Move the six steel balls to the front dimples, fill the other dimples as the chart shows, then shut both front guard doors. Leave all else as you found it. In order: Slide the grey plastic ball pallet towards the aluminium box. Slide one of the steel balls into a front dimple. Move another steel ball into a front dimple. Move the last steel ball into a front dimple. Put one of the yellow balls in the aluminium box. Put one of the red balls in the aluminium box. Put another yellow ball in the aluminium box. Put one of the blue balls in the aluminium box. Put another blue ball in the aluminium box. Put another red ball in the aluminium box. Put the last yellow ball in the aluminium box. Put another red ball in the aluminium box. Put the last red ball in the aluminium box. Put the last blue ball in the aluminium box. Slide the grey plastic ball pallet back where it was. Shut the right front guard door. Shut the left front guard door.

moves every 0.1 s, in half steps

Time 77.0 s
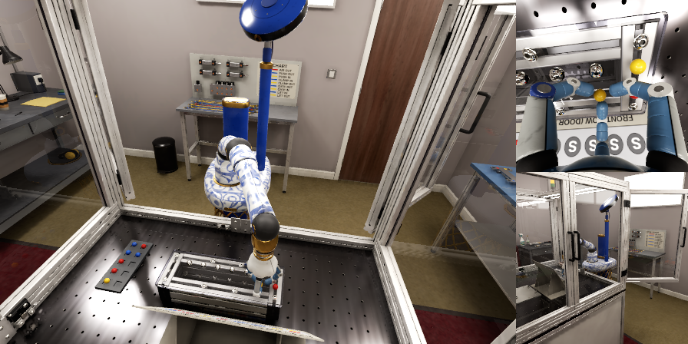C531 R508686380500600500570500429025t500479632i518510632m483510632e487606456

R498492501
R498480501
R493466504
R480454507
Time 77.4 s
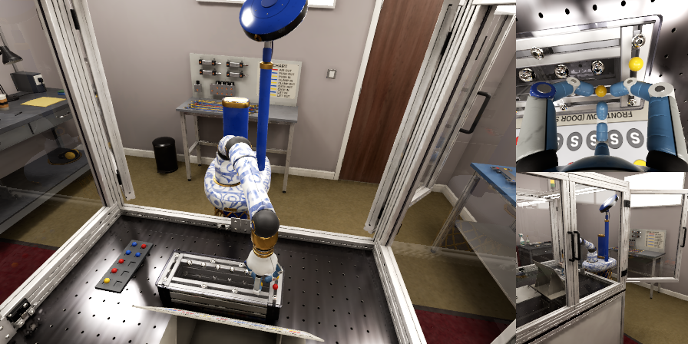C531 R507682380500600500570500429027t500478632i518511632m482511632e486604457

R454456517
R424472529
R397486537
R379494544501498502500
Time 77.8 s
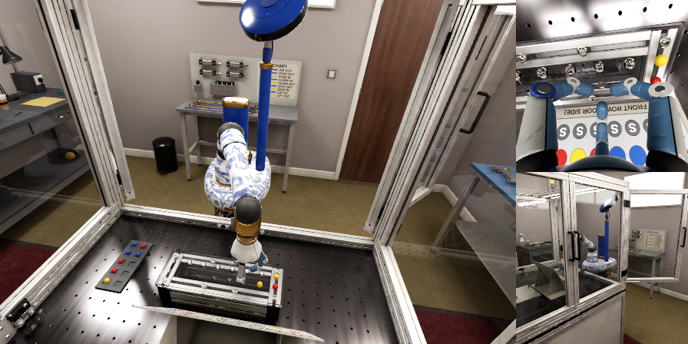C531 R493676385500600499570499429027t500478632i518511632m482511632e478592463

R371498549
R368498549
R369498548
R368500549
